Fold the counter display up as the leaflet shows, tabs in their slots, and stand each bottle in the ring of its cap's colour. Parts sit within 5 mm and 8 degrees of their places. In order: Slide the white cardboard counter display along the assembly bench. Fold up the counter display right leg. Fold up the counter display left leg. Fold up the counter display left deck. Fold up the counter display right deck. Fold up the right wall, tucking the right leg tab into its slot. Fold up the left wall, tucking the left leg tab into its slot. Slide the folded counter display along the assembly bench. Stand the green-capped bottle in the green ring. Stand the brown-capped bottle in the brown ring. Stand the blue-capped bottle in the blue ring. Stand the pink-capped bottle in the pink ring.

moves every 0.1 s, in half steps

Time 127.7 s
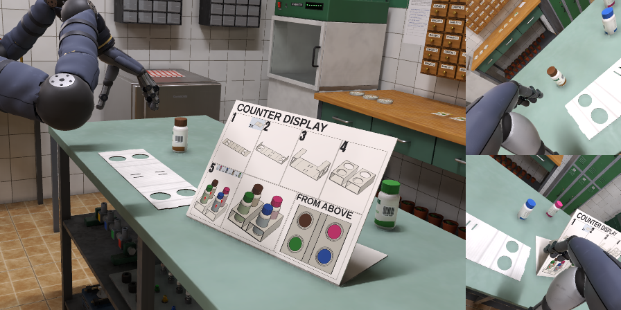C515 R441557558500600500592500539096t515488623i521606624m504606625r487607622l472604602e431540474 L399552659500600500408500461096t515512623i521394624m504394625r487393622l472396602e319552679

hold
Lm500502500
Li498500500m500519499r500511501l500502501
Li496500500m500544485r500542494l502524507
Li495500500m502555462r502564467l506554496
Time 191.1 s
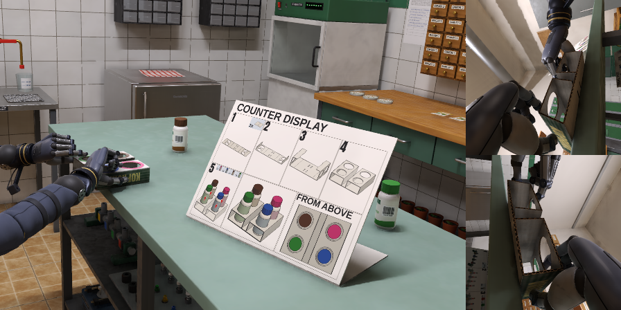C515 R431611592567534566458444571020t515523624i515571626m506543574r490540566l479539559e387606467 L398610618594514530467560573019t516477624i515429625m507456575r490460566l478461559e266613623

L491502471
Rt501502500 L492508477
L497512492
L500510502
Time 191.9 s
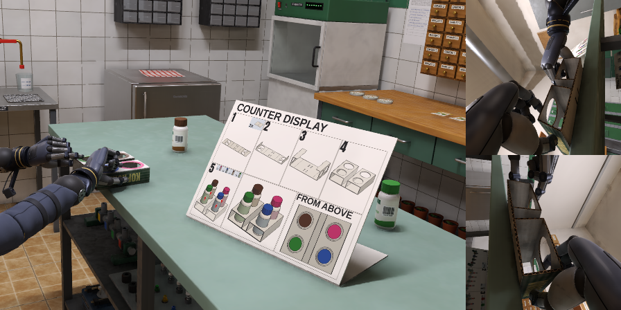C515 R431611592567534566458444571020t515523625i515571626m506543574r490540566l479539559e387606467 L396611615594514530468560573021t515478625i515426625m507456575r490460566l478461559e264613621

Ri501494498 L495502510i501505500
L497502508i501506500
Rt501502499
Ri501494499 Li501507499
hold
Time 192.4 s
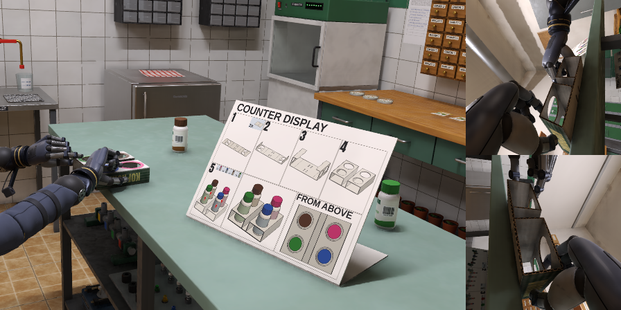C515 R431611592567534566458444571020t515523624i515571625m506543574r490540566l479539559e387606467 L395611616594514530468560573021t515477625i515427626m507456575r490460566l478461559e263612621

L500500502i501507499
L500496504i501507499
L494490501i501507499
Ri501493500 L468490481
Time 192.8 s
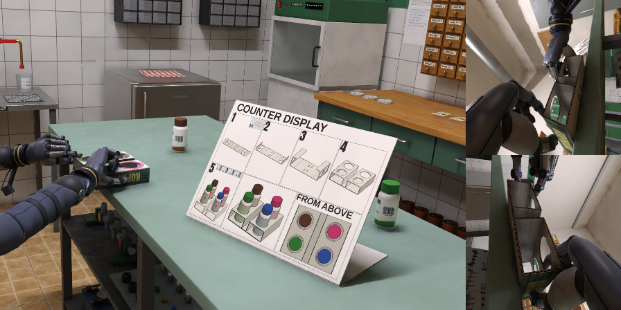C515 R431611592567534566458444571020t515523624i515571625m506543574r490540566l479539559e387606467 L394610616594514530467560573018t515478625i516432625m507456575r490460566l478461559e262612622

Rt501502500 L446494460504500502500
L457500465521494510500i499498500
L485502486540490518500i499496500
Rt501502500 L502504498550488523500
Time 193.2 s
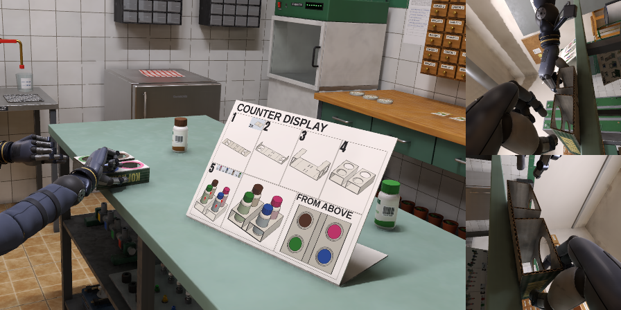C515 R431611592567534566458444571020t515523624i515571626m506543574r490540566l479539559e387606467 L387610611592516536460546580018t515477625i515432625m507456575r490460566l478461559e254608621

L504506500552488523500i500497500
L500506500552488523500
L500506498550488523500
L500506500550488523500e541490552
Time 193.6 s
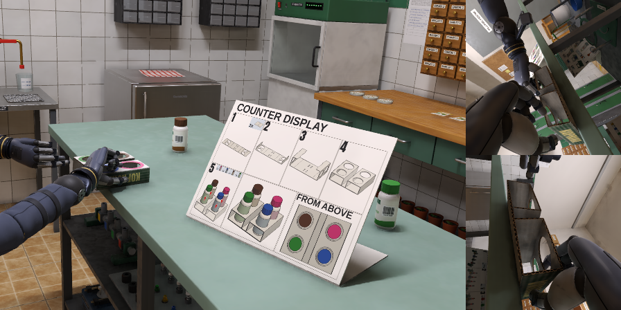C515 R431611592567534566458444571020t515522624i515571626m506543574r490540566l479539559e387606467 L387611611584513552447501585020t515477625i515429625m507456575r490460566l478461559e259604634

L506506505548488523500
L532504523531492515500
L554500542
Ri501494498 L538500540500500502500
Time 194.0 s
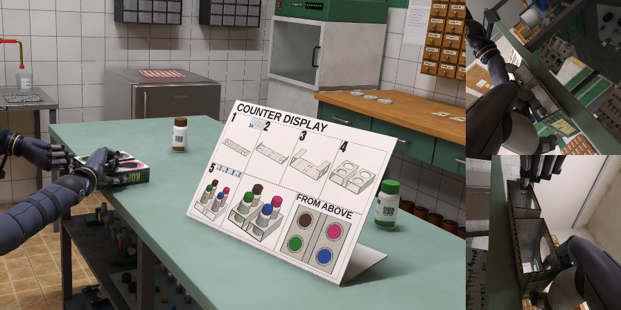C515 R431611592567534566458444571020t515522624i515571626m506543574r490540566l479539559e387606467 L394611617580510559444480580020t515477625i515429625m507456575r490460566l478461559e270604642

L507502529
L488502519
L486500517
Rt500502500 L493500511i500502500
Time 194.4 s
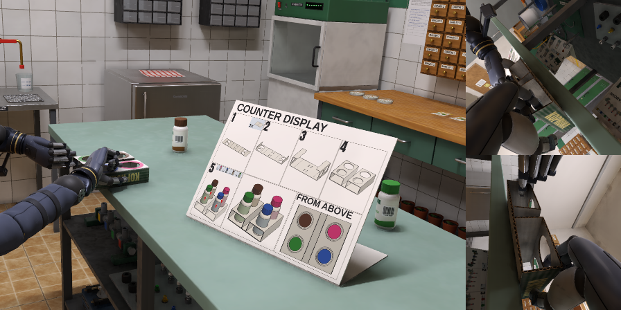C515 R431611592567534566458444571019t516523624i515571625m506543574r490540566l479539559e387606467 L392612621581511558444480581022t515477625i515425626m507456575r490460566l478461559e269601645

Li500505500
Rt499500500 L500500502
Li500507499
Rt500499500i501494500 L500502502496500498500t500497499i501505499
Rt500499500 L502506498479502486500t500492498i501508498m500500498r500500499l501500499
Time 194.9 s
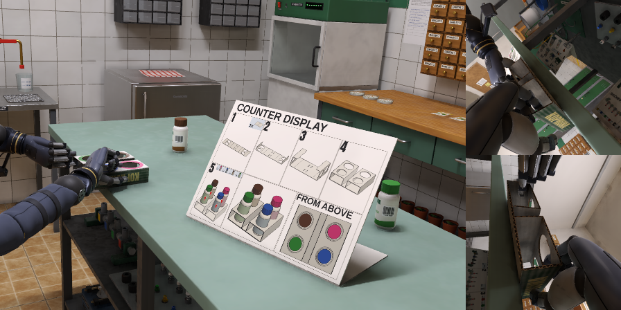C515 R431611592567534566458444571019t515523624i515572625m506543574r490540566l479539559e387606467 L392612621581511558444484581020t515476624i515425626m507456575r490460566l478461559e268601645

L504508496461502472500t500492498i501509498m500500497r500500497l501500497
L504512496451502465500t500492499i501509499m500500497
L504514496449502465500t500497500i500505500m500500497r500500497l501500497
L504514496449504465500t500498499i500505499m500500497r500500497l501500498
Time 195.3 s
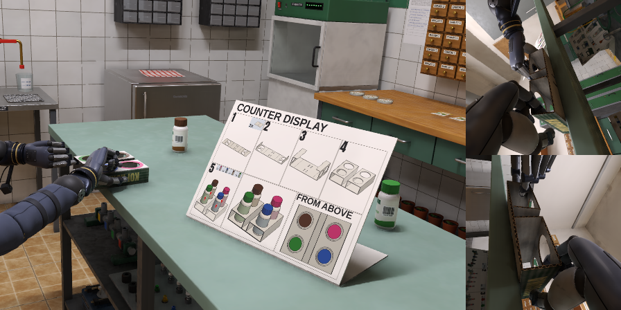C515 R431611592567534566458444571020t515523624i515571626m506543574r490540566l479539559e387606467 L393614620585510552447526581009t515468623i515432625m507456571r490460562l479461556e261611623

L506514497449502467500t500501500i500503499m500500497r500500497l500500498
L506510499453502469500t500499500i500503499m500500497r500500497l500500498
Ri500493499 L506506497457502471500t500501500i500501500m500500497r500499497l500499498
L504504496458502474500t500499500i500502500m500500497
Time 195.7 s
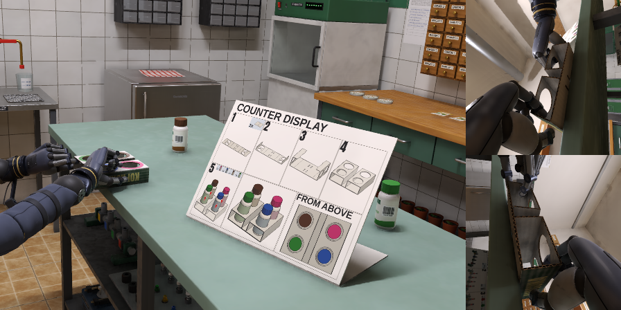C515 R431611592567534566458444571019t515523624i515571626m506543574r490540566l479539559e387606467 L395616619588508547459563566008t515468623i516434624m507456567r490460559l479460553e264617601

L502502496460502474500t500498500i500503500m500500497l500499499
Ri501493499 L502502498464504476500t500496500i500504500m500499498r499499499l500499499
L502502500468504481500t500499500i500502500l500499499
Ri502493499 L500500504470504481500t501498500r500499499
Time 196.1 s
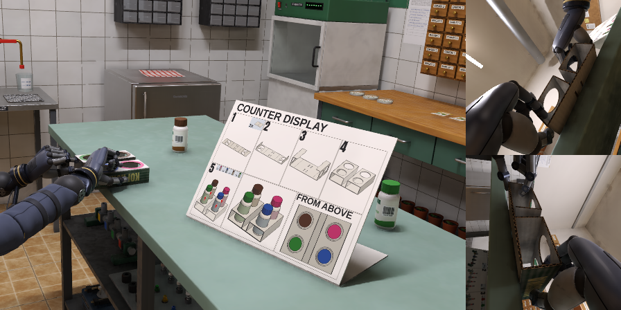C515 R431611592567534566458444571019t515523624i514571626m506543574r490540566l479539559e387606467 L395616619590505543472583548007t514467623i516436625m507455564r490459558l478459552e268619593

L498500504470504481500i500502499r500499499
L498500502470504483500t501500500i500499500m500500501r500499500l500500501e515502491
L500500502472504483500t501498500i500501500m500501502r500500502
Ri501494498 L500500502483502488500m500501503l501501502e508502503
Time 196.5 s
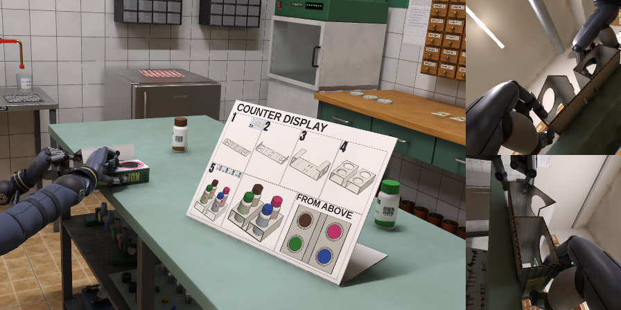C515 R431611592567534566458444571019t515523624i515571626m506543574r490540566l479539559e387606467 L394616619592502539485594530007t514468624i516436625m507456566r490458559l478459553e272620590

hold
Lr500500501
hold
Lt501497499i500503499
Lt501496499
Ri502494500 Lt501495499i500504499m500500499r500500499l500500499
L502500498t501494499i500505499m500499498r500499498l500499499
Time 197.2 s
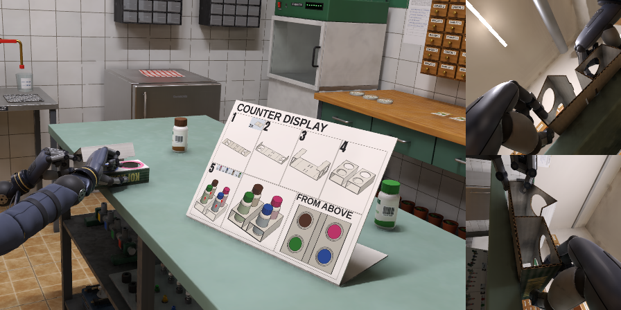C515 R431611592567534566458444571019t515523624i515571625m506543574r490540566l479539559e387606467 L394616619592502539486595529006t514467624i516437624m507456567r490459559l479460554e272620591

Ll500499498
Lt502493498m500499498r500499498
Li500505499m500500498r499499498l500499498
hold
L500500500498500500500
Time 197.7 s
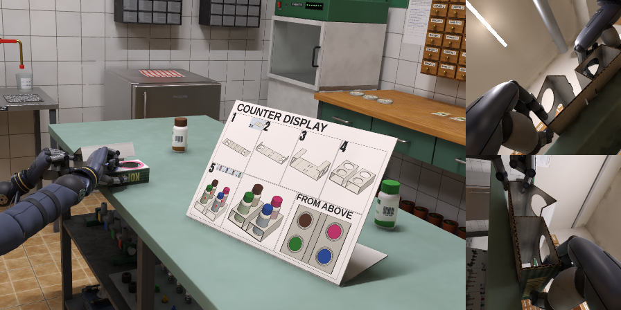C515 R431610592567534566458444571019t515523624i515571626m506543574r490540566l479539559e387606467 L394616619592502539486595529004t513466623i516439624m507455564r490457557l478458551e272620591

Ri501495499 L498500500496500498500i501504499r500500499
L498500500506500505500m500499499e490498521
L500500500526496517500t503493499i501505499e475494544
L500500500540494524500t502494499i500503499
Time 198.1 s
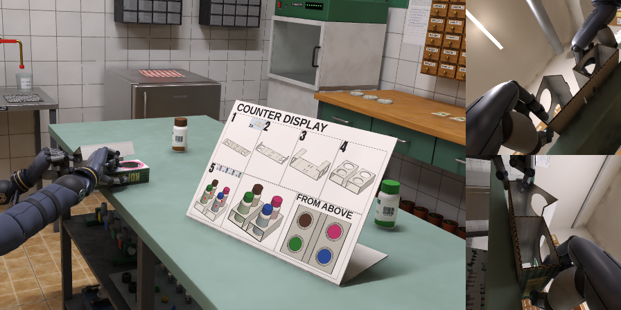C515 R431610592567534566458444571019t515523624i515571625m506543574r490540566l479539559e387606467 L394616619591503541481591536003t514465623i516440624m507455563r490457556l478458551e269619595

L500500498544494527500t501496500i500501500m500500501
Ri500495499 L502500496545494529500t501499500m500500501
L502500496545494529500t500502500i500499500m500501500
L493500493538496524500t500502500i500499500m500500499
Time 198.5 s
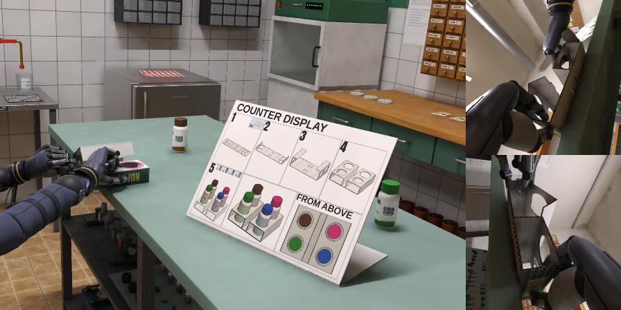C515 R431611592567534566458444571019t515523624i515571625m506543574r490540566l479539559e387606467 L394616619588507547462569562001t515464623i516441624m507455563r490457556l478458551e265617601

L476498483524498517500t499504500i500497500
L462498476517500512500t500506501i500496501m500501503r500502502l500501501
L459500472515500510500t500506501i499496501m500501507r500502506l501502505
L468500479509500507500t501505501i499496501m499501508r500500505l500501504
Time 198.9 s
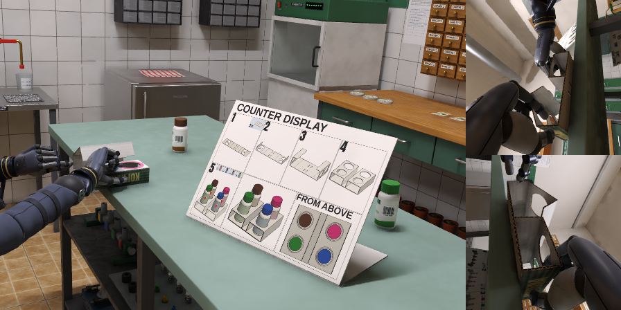C515 R431611592567534566458444571019t515523624i514571625m506543574r490540566l479539559e387606467 L387616614587509549455554571008t514469624i516437625m507456566r490459558l478459553e256614601

Ri502496500 L485500490504500502500r500500503l501501506
L496486500496500498500t500504500i499496500m499499503r500500502l500501504
L495462506484502494500m500500502r500500502
L493444509477504492500t500505500i500495500m500500502r500500502
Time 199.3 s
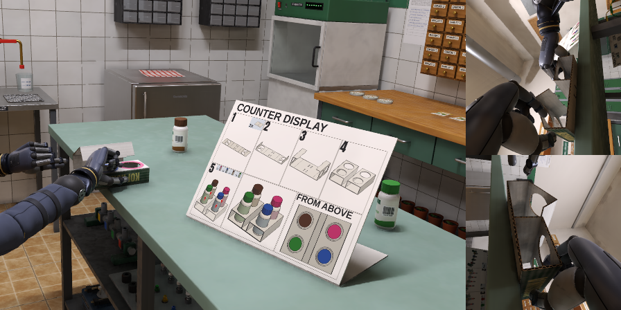C515 R431611592567534566458444571019t515523624i515571625m506543574r490540566l479539559e387606467 L385614613587509549455555570014t515473625i515433625m506456571r490459562l478461558e253612601

L493438513475504491500i500497500m500500502r500500502l501500501
L495452512481502494500m500500502r500500502
L497476506
L500494500498500498500r500501501
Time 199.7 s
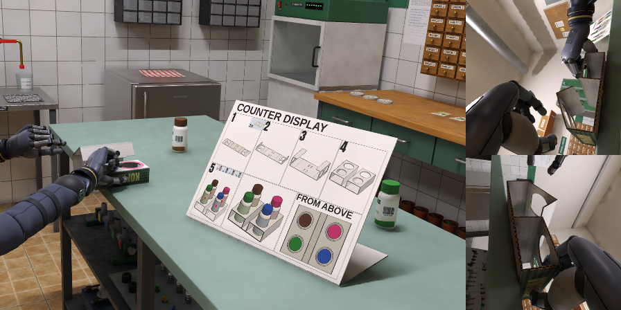C515 R431611592567534566458444571019t515523624i515571626m506543574r490540566l479539559e387606467 L384603615588512545459567562019t515477625i515429625m506456574r490459565l479461559e252611604

L500500500r500501501
Ri500495499
L509502507500506500500
L528502519500516502500
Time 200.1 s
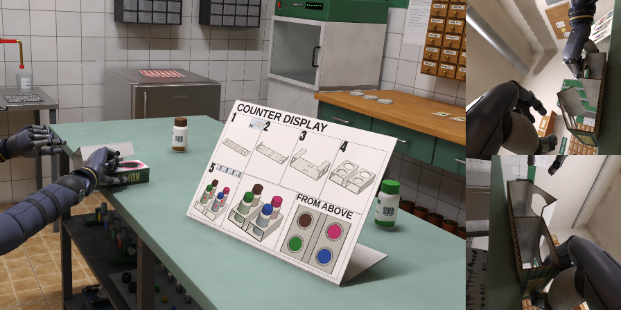C515 R431611592567534566458444571019t515523624i515571625m506543574r490540566l479539559e387606467 L384603615589512544460567563019t515477625i515429625m506456574r490460566l479461559e252611605

L541502528500524502500
L545504533500526502500
L536510522502520504500
Ri501496500 L524520502506510505500
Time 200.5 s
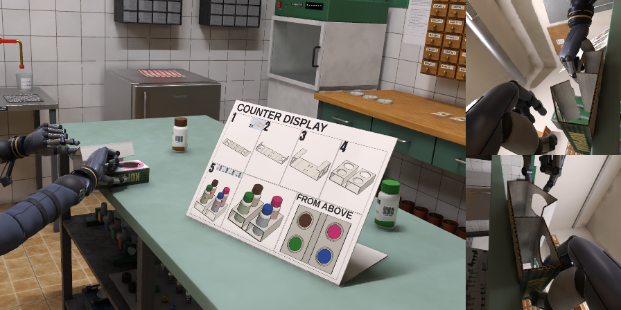C515 R431611592567534566458444571019t515523624i515570625m506543574r490540566l479539559e387606467 L392604620595513530470567568019t515477625i515429625m506456574r490460566l479461559e261609626

L514528485510502505500
L512532481510498503500
Ri502496499 L509526487508498503500
hold
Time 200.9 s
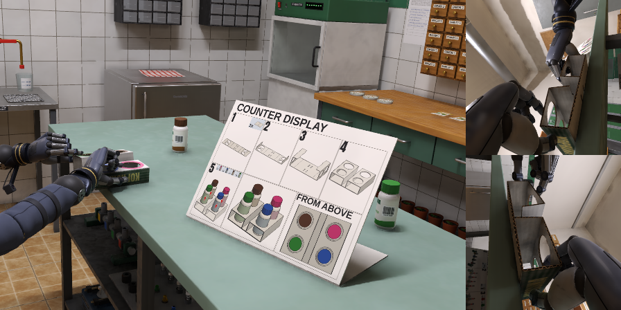C515 R431611592567534566458444571020t515523624i515571626m506543574r490540566l479539559e387606467 L395610617595514529469561573019t515477625i515429625m506456574r490460566l479461559e263611625

hold
hold
L502500498
hold
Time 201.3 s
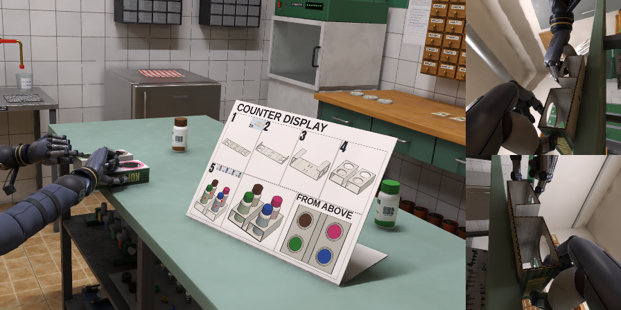C515 R431611592567534566458444571020t515523624i515571625m506543574r490540566l479539559e387606467 L395610617595514529469561573019t515477625i515429625m506456574r490460566l479461559e263611625

L502500498
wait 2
Ri500496500 L502500498
L504498496
Li500500501
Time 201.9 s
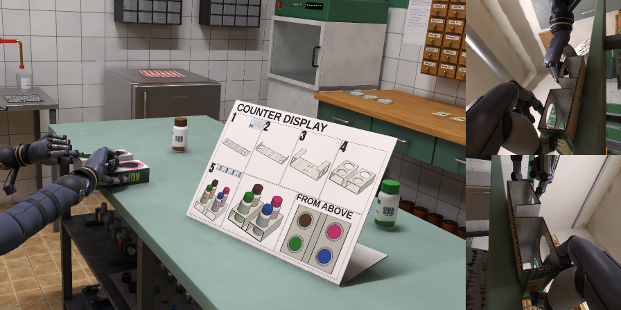C515 R431611592567534566458444571019t515523624i515571626m506543574r490540566l479539559e387606467 L396610617595514529468561573021t514479625i515429625m506456574r490460566l479461559e264611625

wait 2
Lt501498499
Ri501496499 Lt501497499
L502502498i500501499
L502502496
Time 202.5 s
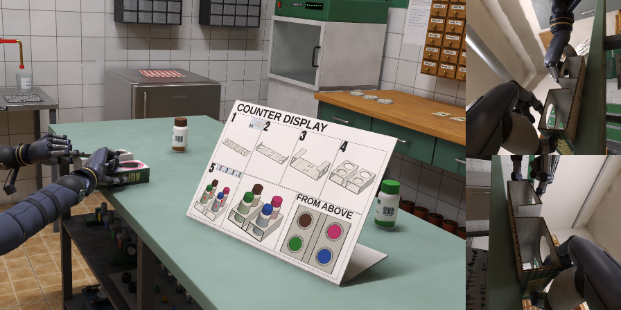C515 R431611592567534566458444571019t515523624i515571625m506543574r490540566l479539559e387606467 L396610616595514529468561573021t515479624i515428626m506456574r490460566l479461559e264611625

Lt501497500
Lt502496500
Lt501498500i500502500
Lm500500499
Ri502497500 Lt501499500r500500499l500500499
R500510500
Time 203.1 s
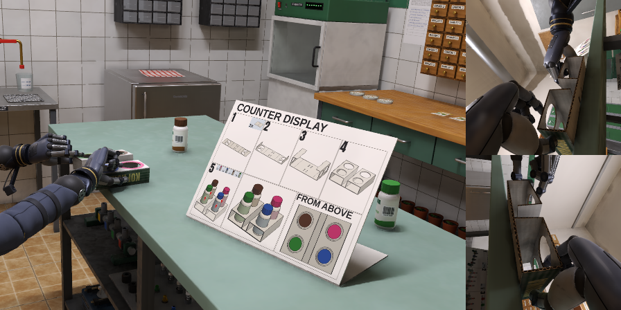C515 R431611592567534566458444571019t515523624i515571625m506543574r490540566l479539559e387606467 L396610616595514529468561573021t514479624i515429626m506456573r490460565l479461559e264611625

R498512500
R498512500 L502500498i500501500m500500499
L504502498
hold
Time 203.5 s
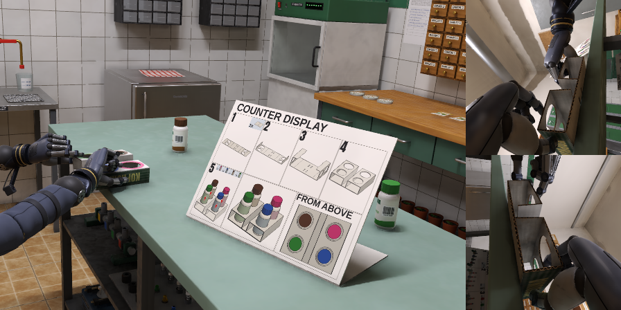C515 R431611592567534566458443571020t515523624i515572626m506543574r490540566l479539559e387606467 L396610616595514529468561573022t514480624i515430626m506456572r490460565l479461558e264611625

hold
L504502498
hold
hold
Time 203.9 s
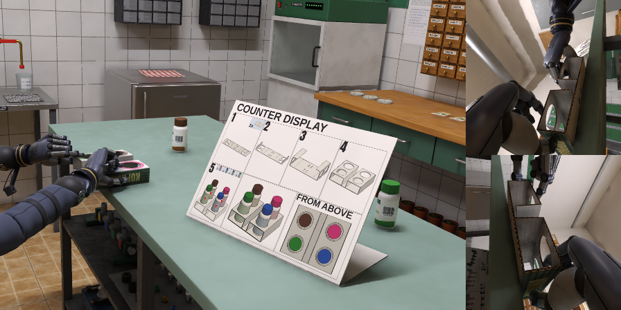C515 R431611592567534566458443571020t515523624i515572626m506543574r490540566l479539559e387606467 L396610616595514529468561573022t513480624i515430626m506456572r490460565l479461558e264612625

Lt502498500m500500501
Ri501495499
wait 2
L504500498
Ri502495499
hold
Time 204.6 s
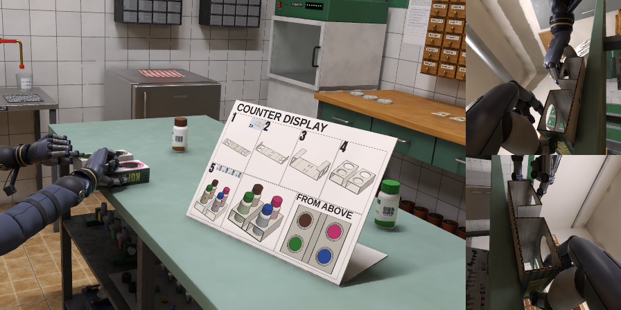C515 R431611592567534566458443571020t515523624i515572625m506543574r490540566l479539559e387606467 L396610615595514529468561573023t513481624i515430626m506456573r490460565l479461558e264612625

hold
L502506498
Ri502494500 L502510498m500500499
L502512500
L502512502t503497500
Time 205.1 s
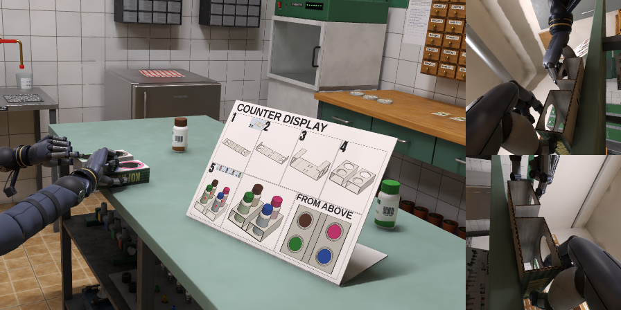C515 R431611592567534566458443571020t515523624i515572626m506543574r490540566l479539559e387606467 L396611615595514529469561573023t513480624i515429626m506456572r490460565l479461558e264612624

Ri502494499
hold
L500494502
Ri502494499 L500484504
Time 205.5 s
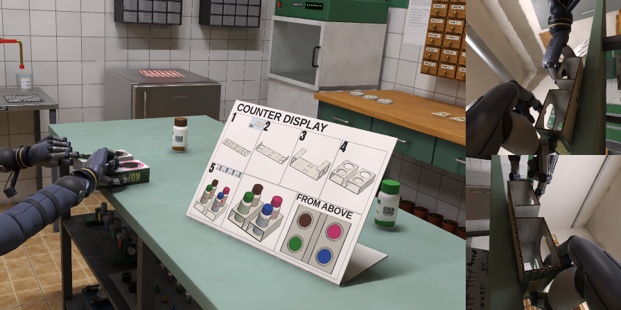C515 R431611592567534566458443571020t515523624i515572625m506543574r490540566l479539559e387606467 L396611616595514529469561573023t514480624i514428626m506456572r490460565l479461558e264612624

L500484504
Lt500498500
hold
Ri502493499
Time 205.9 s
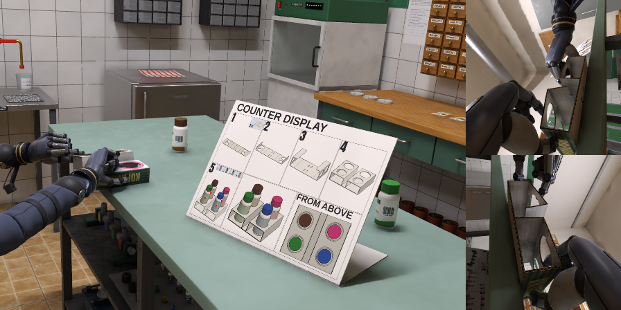C515 R431611592567534566458443571020t515523624i515571625m506543574r490540566l479539559e387606467 L396609616595514529468561573022t515480625i515429626m506456572r490460565l479461558e264611626

Lm500500501
L502506498
L502512496
L502512498
L500512498
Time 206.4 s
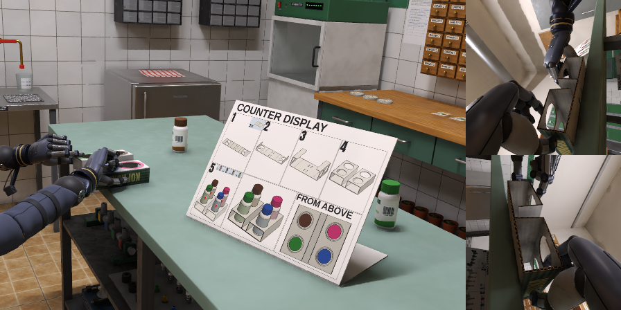C515 R431611592567534566458443571020t515523624i515571625m506543574r490540566l479539559e387606467 L396610616595514529469561573022t514480625i515429626m506456573r490460565l479461558e264612625

L500510500
L502510500
hold
L502506500
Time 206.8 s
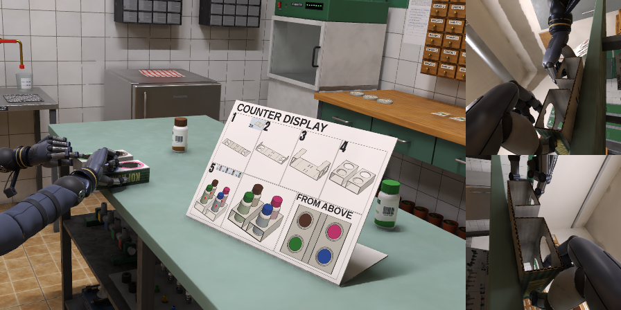C515 R431611592567534566458443571020t515523624i515571625m506543574r490540566l479539559e387606467 L396611616595513529469561573022t514479625i514427626m507456573r490460565l479461558e264612624

hold
Lt501500500
hold
L502500500
L502494500t501499500
Ri503492499 L504496496
L507498495
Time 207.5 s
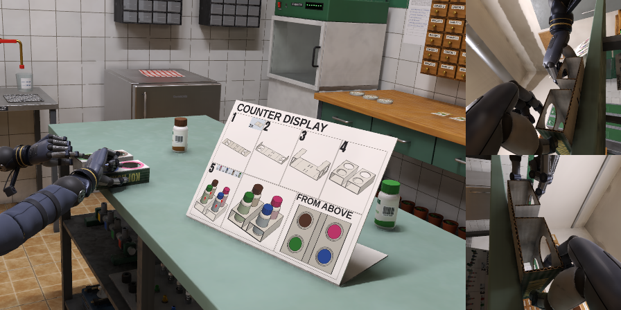C515 R431611592567534566458443571020t515523624i515571625m506543574r490540566l479539559e387606467 L396611616595514529468561573023t514480625i515429626m507456573r490460565l479461558e264612624

Li500501500
hold
Ri502493499
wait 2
Ri501493499 L504500498
L504498496
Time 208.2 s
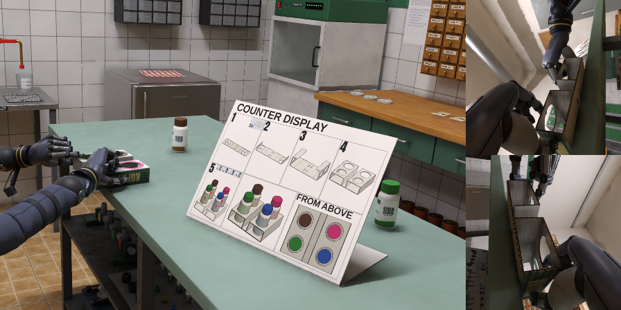C515 R431611592567534566458443571020t515523624i515571625m506543574r490540566l479539559e387606467 L397611615595514529468561573024t513482625i515429626m507456573r490460565l479461558e265612624

hold
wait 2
Lt501495499
L504498496
Lm500500499
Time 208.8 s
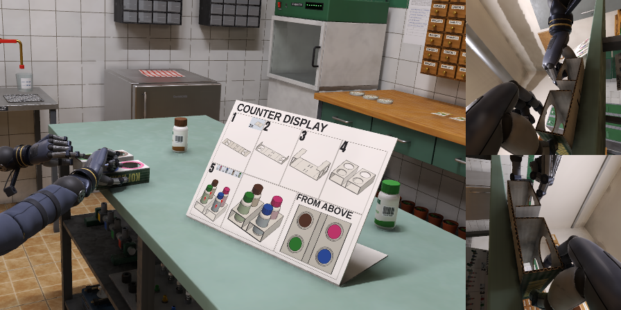C515 R431611592567534566458443571020t515523624i515571625m506543574r490540566l479539559e387606467 L397610615594514530468561573025t513483624i515429626m507456573r490460565l479461558e265612624

Lt502495500
hold
hold
L502502500
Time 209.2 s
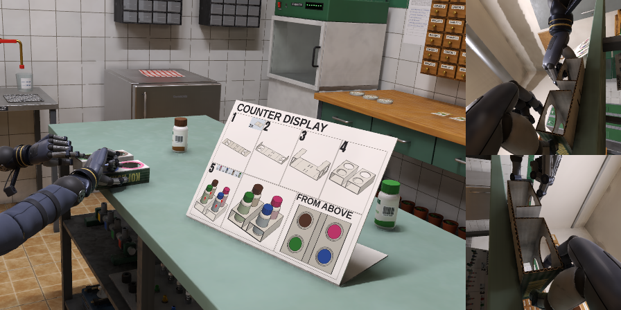C515 R431611592567534566458443571020t515522624i515571625m506543574r490540566l479539559e387606467 L397610615594514529468561573025t514484625i515430626m507456572r490460565l479461558e265612624

L502504500
L502508502
L500510502
L500508502
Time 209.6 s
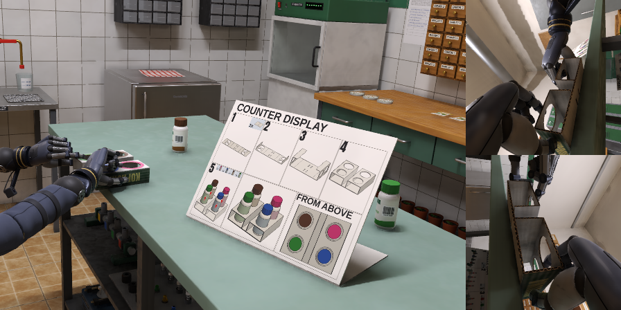C515 R431611592567534566458443571020t515523624i515571625m506543574r490540566l479539559e387606467 L397611615595514529469561573024t513481625i514427626m507456572r490460565l479461558e265612624

hold
Li501503499
hold
Lm500500501
hold
L502506500
L502508500
L500512502
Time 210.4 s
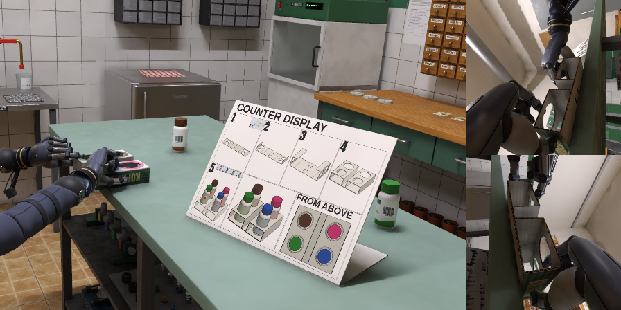C515 R431611592567534566458443571020t515523624i515571625m506543574r490540566l479539559e387606467 L397612615595514529469561573024t513480624i514426625m507456573r490460565l479461558e265612624

hold
hold
hold
L500492502
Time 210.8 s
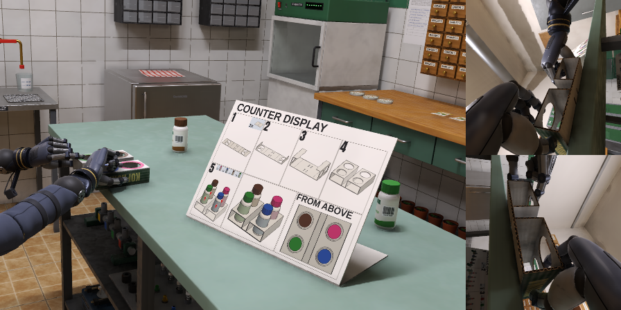C515 R431611592567534566458443571020t515523624i515571625m506543574r490540566l479539559e387606467 L397612615595513529469561573024t513480625i514425626m507456573r490460565l479461558e265612624

L498478502
L498478502
Lm500500499
hold
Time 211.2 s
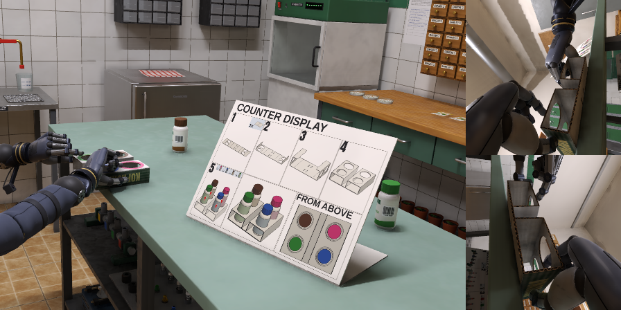C515 R431611592567534566458443571020t515523624i515571625m506543574r490540566l479539559e387606467 L396609616595514529468561573021t515480625i515430625m507456573r490460565l479461558e264611625

Lt500498499i500499500m500500502r500500501l500500501
Lt500497499
Lt500497500
L502504500t500497500r500500501
R500508500i502493498 L504512500
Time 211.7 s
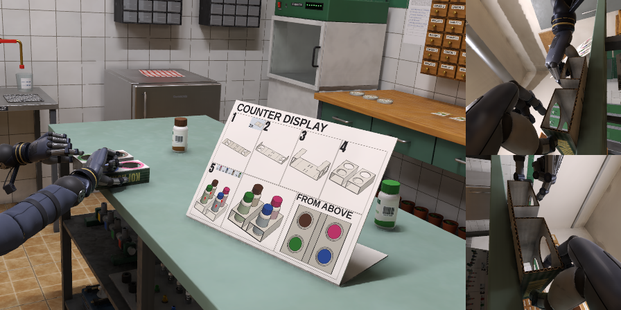C515 R431611592567534566458443571020t515523624i515571625m506543574r490540566l479539559e387606467 L396609616595514529469561573021t515478624i515429625m507457574r490460566l478461559e264611625

R508506505498502500500 L513514507500502500500
R523506514498506500500 L530510521500504500500t502498500
R534508522498508502500i502494499 L543504533500508500500t502498500
R540510526498508502500 L549500535500510500500t502498500
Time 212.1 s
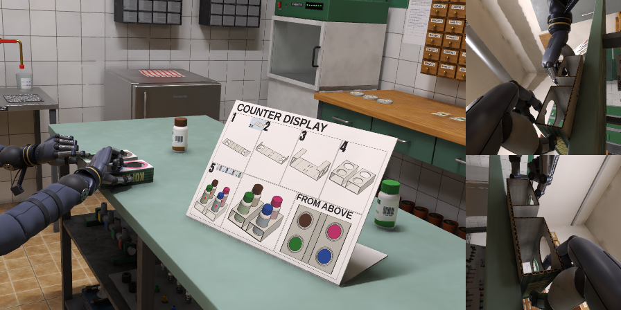C515 R435610594569534564461443572020t515522624i516569624m506543574r490540566l479539559e387608471 L401611619596513526471561574019t514477624i515429625m507457574r490460566l478461559e270611630

R540510526498510500500 L547500535500508502500
R540510524498510500500 L547498533500508502500
R528514519 L538504524500508500500
R512520515496504500500i501495500 L523514508
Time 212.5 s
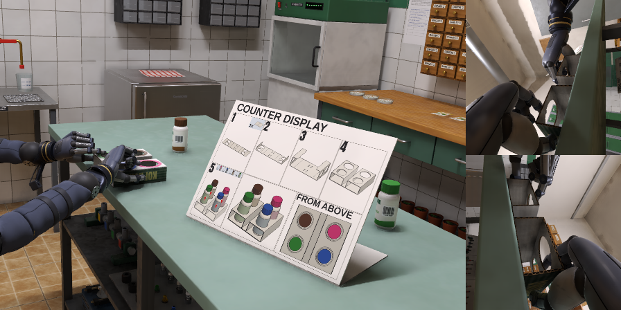C515 R442610599572534560465443574020t515522624i516569625m506543574r490540566l479539559e387610478 L410610625597514521475560576019t515477624i515429625m507457574r490460566l478461559e280609638

R501524508 L511518495t501499500
Rt501502500i501495500
R502516504i502496500 L504506500t504498500m499500501
R504506500t502502500i502495500 L499492508t505498500i500501500
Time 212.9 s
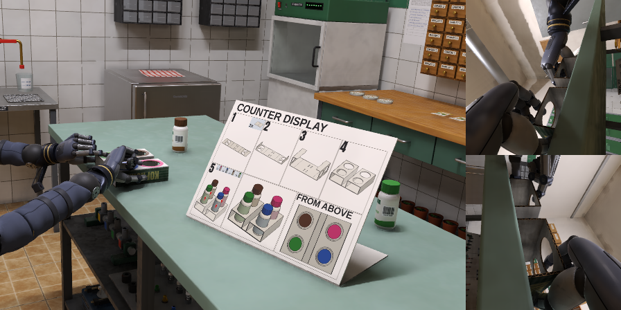C515 R442611599574533559465443575020t514522624i514571625m506543574r490540566l479539559e386611480 L411612625597513520476560576021t512478624i515428625m506456574r490460566l478461559e281609638

R504502498t502502500 L499486510t506497500
R504502498
Rt501502500 Lt502498500
R502504500
